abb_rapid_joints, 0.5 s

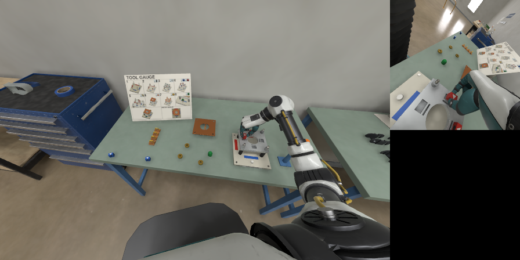R joints 22 45 92 81 -98 -64, 450 -376 958, 2 1 -100, 27 96 1, 3, tips 15 33 124, 16 58 125, 7 45 62, -10 43 56, -22 42 51. Torso joints 402. Base. Head -12 48. Camera 73 -22 1502, 65 -14 -75, -21 -98 0
MoveAbsJ [22.3,44.8,92.0,81.1,-97.5,-63.5], vmax, fine, tool0;
g_MoveTo 3.3;
Set_thumb [15.5,33.2,124.0];
Set_index [15.8,57.7,125.3];
Set_middle [6.5,45.3,62.4];
Set_ring [-10.1,43.1,55.9];
Set_little [-21.9,41.5,50.6];
Set_torso [402.3];
Set_base [0.0,0.0,0.0];
Set_head [-12.0,48.0];

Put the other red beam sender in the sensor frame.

MoveAbsJ [22.4,44.9,91.5,82.1,-97.8,-65.8], vmax, fine, tool0;
g_MoveTo 0.0;
Set_thumb [16.5,49.6,118.2];
Set_index [19.0,41.3,119.2];
Set_middle [6.5,44.6,63.1];
Set_ring [-10.2,43.3,55.8];
Set_little [-21.5,41.5,50.6];
